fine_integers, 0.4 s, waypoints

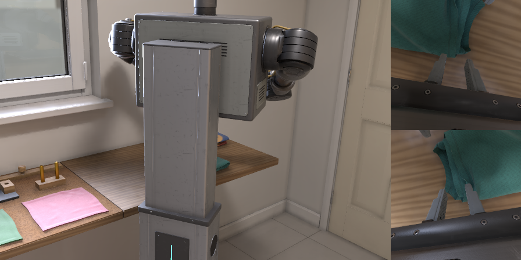R 362 134 75, 15 25 -96, 87 -50 1, 34. L 416 228 76, -7 -12 -99, -87 49 0, 35. Base. Camera -1110 -406 697, 89 33 -31, 35 -93 3
36222,13375,7466,-25726,-14863,-3914,3440,41609,22751,7617,15191,-26114,1045,3472,0,0,0

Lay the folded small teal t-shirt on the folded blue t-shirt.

37234,13383,7101,-25737,-14838,-3814,3440,42604,22773,7194,15162,-26048,980,3472,5259,0,-2
